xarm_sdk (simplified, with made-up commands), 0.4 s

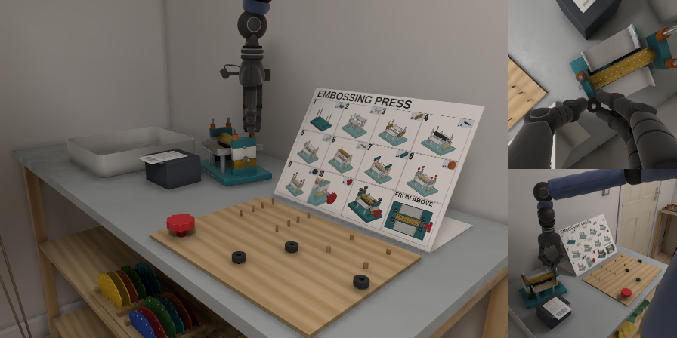R 809 -53 158, 0 0 -100, 65 76 0, 13, tips 0 -19 176, 15 16 178, -15 17 178. Base. Camera 107 -975 389, 58 76 -29, 79 -61 0
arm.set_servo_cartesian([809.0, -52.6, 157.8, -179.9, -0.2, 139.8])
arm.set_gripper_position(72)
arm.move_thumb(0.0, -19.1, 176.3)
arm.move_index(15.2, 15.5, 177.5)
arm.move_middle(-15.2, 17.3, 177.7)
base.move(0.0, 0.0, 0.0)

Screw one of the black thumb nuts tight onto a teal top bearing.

arm.set_servo_cartesian([809.5, -50.1, 157.4, -179.8, -0.4, 95.9])
arm.set_gripper_position(0)
arm.move_thumb(0.0, -9.1, 172.6)
arm.move_index(15.2, 10.8, 176.0)
arm.move_middle(-15.2, 9.9, 175.1)
